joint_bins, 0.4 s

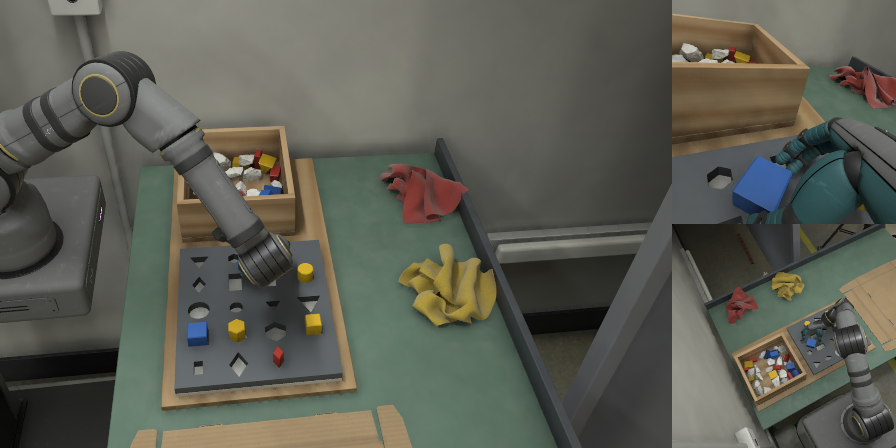R joints 5 49 -24 94 65 75 -95, 454 -29 52, -40 35 -85, 72 70 -4, 48, tips 13 9 104, 18 69 105, 3 70 105. Torso joints 505. Base. Camera 421 -851 897, 15 72 -67, 99 -16 5

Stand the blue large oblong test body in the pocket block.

145 162 135 88 134 171 153 155 128 128 128 128 128 128 128 128 128 128 128 128 128
